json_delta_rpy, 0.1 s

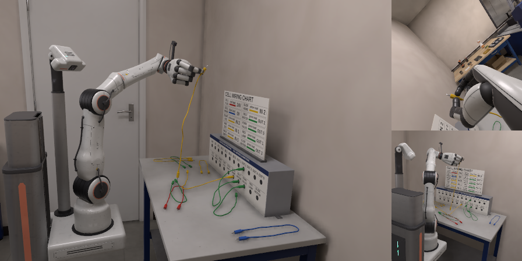R 537 -32 577, 80 -56 -21, -57 -82 0, 0, tips 24 52 155, 26 77 157, 9 64 89, -15 61 80, -31 59 73. Base. Camera 37 -1193 573, 37 91 -20, 93 -37 4

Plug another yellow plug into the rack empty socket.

{"arm": {"position": {"x": -0.6, "y": -4.3, "z": 1.2}, "rotation": {"roll": 0.0, "pitch": -0.1, "yaw": 0.3}}}
